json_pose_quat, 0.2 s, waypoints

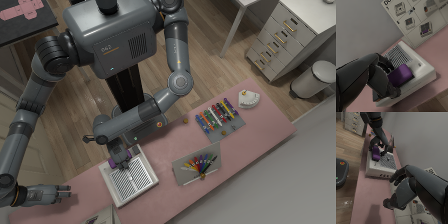R 390 -496 201, 1 0 -100, 56 83 1, 52, tips 17 12 124, 27 81 125, 6 81 125, -13 40 66. L 387 -236 123, 0 0 -100, -100 2 0, 56, tips 17 -10 123, 27 -83 125, 6 -83 125, -13 -41 65. Base. Camera 612 -144 1043, -31 23 -92, 54 84 3
{"right": {"position": [0.390, -0.496, 0.201], "rotation": [0.002, 0.293, 0.956, 0.003], "gripper": 0.052, "thumb": [0.017, 0.012, 0.124], "index": [0.027, 0.081, 0.125], "middle": [0.006, 0.081, 0.125], "ring": [-0.013, 0.040, 0.066]}, "left": {"position": [0.387, -0.236, 0.123], "rotation": [0.001, -0.698, 0.716, -0.002], "gripper": 0.056, "thumb": [0.017, -0.010, 0.123], "index": [0.027, -0.083, 0.125], "middle": [0.006, -0.083, 0.125], "ring": [-0.013, -0.041, 0.065]}, "base": [0.000, 0.000, 0.000]}

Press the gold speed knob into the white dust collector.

{"right": {"position": [0.391, -0.496, 0.200], "rotation": [-0.001, 0.297, 0.955, 0.004], "gripper": 0.053, "index": [0.026, 0.081, 0.125]}, "left": {"position": [0.387, -0.235, 0.141], "rotation": [0.001, -0.701, 0.713, -0.002], "gripper": 0.043, "thumb": [0.018, -0.023, 0.122], "index": [0.027, -0.078, 0.125], "middle": [0.006, -0.078, 0.124], "ring": [-0.013, -0.040, 0.065]}, "base": [0.000, 0.000, -0.001]}
